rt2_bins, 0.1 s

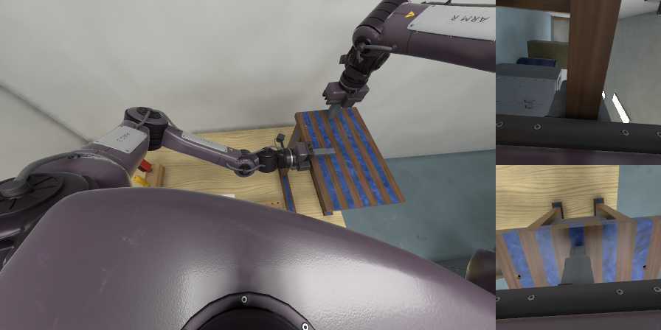R 590 -167 458, 1 0 -100, 36 -93 0, 0. L 439 -176 434, 36 -93 0, 0 0 100, 22. Base. Camera 110 15 913, 42 11 -90, 25 -97 0

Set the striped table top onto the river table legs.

0 128 128 132 128 128 128 255 128 128 127 129 129 128 149 128 128 128
